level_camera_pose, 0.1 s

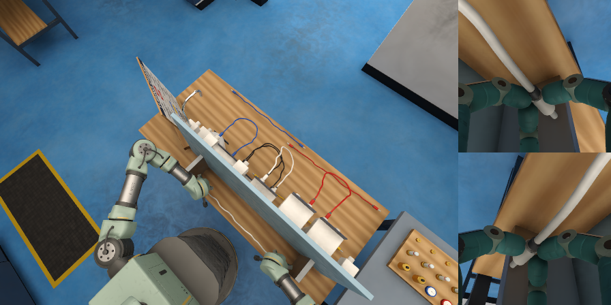R 178 1216 -147, 27 96 -9, 69 -12 72, 10, tips 0 -18 132, 9 6 131, -7 7 129. L -210 1216 236, -9 96 27, -70 13 -70, 9, tips 0 16 132, 9 -6 131, -4 -9 129. Base. Camera 1301, -5 94 33, 100 5 0
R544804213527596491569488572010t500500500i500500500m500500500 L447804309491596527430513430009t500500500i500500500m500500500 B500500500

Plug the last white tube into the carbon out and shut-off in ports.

R537791207523596486568494573000t500515489i488489488m502488496 L440791302487597522429507430000t500488492i487509488m507511491
